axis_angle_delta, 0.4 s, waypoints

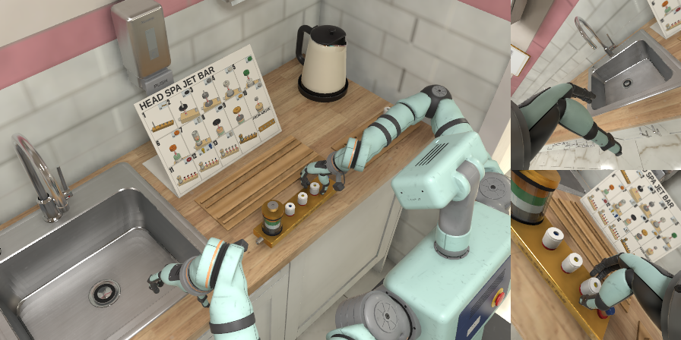R 484 -56 49, 0 1 -100, 98 21 0, 37, tips 13 14 104, 21 64 105, 5 64 105. L 356 479 272, 0 1 -100, -91 -42 -1, 81, tips 13 10 103, 18 -89 104, 3 -90 105. Base. Camera -89 690 1118, 50 -46 -73, -68 -73 -1

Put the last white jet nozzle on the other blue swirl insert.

right position: 0.1 -0.7 3.1; rotation: -0.05 0.03 -1.00 0.5; gripper: 3.7; thumb: 0.0 0.1 0.0; index: 0.0 0.0 0.1; middle: 0.0 0.0 0.0
left position: 0.0 0.0 0.0
base: 0.0 0.0 0.0
